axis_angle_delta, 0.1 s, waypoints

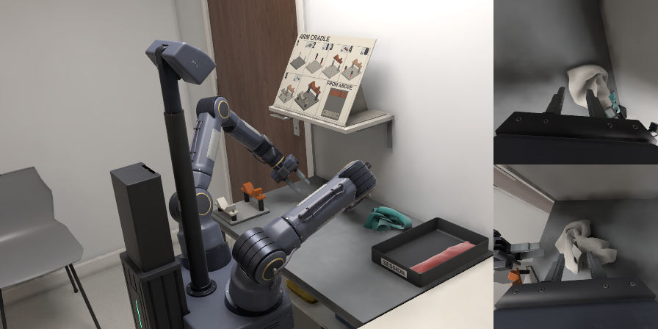R 631 168 68, 21 78 -59, 47 -61 -63, 42. L 582 326 67, 48 -43 -77, 57 -51 64, 40. Base. Camera -540 -1269 913, 46 82 -35, 85 -52 -11

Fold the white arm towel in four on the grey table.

right position: 0.1 0.2 -0.2; gripper: 4.3
left position: 0.1 -0.1 0.1; rotation: 0.89 0.41 0.19 0.4
base: 0.0 0.0 0.0
